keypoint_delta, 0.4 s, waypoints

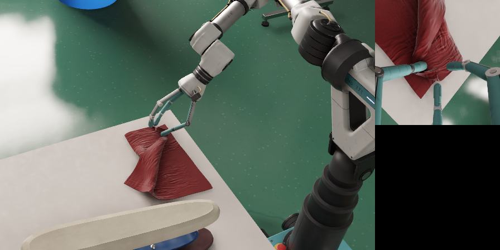R 62 1306 1349, -56 77 -31, -75 -32 58, 41, tips 0 -28 199, 22 12 200, -23 14 199. Base. Camera 1336, 8 69 72, 99 -12 0

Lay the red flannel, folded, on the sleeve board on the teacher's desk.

R505494503517507488485494513t500487501i512506500m490505500 B500500500
